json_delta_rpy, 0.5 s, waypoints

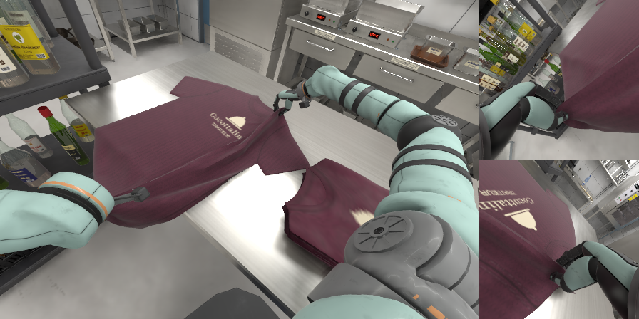R 553 -557 44, 3 1 -100, 99 16 3, 0, tips 13 37 102, 19 48 105, 3 48 104. L 456 44 62, 3 1 -100, -98 -19 -3, 0, tips 14 -39 102, 18 -49 105, 5 -44 104. Base. Head -35 40. Camera 170 -51 473, 48 -44 -76, -56 -82 12

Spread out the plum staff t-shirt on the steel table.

{"right": {"position": {"x": 16.4, "y": 21.1, "z": 59.3}, "rotation": {"roll": 0.7, "pitch": -4.5, "yaw": -0.5}, "thumb": {"thumb_x": 4.2, "thumb_y": 26.5, "thumb_z": -15.6}, "index": {"index_x": -2.1, "index_y": -19.9, "index_z": -10.0}, "middle": {"middle_x": 1.0, "middle_y": -11.0, "middle_z": -5.0}}, "left": {"position": {"x": 19.5, "y": 21.1, "z": 43.5}, "rotation": {"roll": 0.5, "pitch": -4.6, "yaw": -2.4}, "thumb": {"thumb_x": 3.2, "thumb_y": -26.5, "thumb_z": -16.3}, "index": {"index_x": -2.5, "index_y": 22.0, "index_z": -10.8}, "middle": {"middle_x": -0.2, "middle_y": 7.3, "middle_z": -3.6}}, "base": {"forward": -0.1, "left": -0.3, "turn_left": 0.1}, "head": {"pan": 0.1, "tilt": 0.0}}
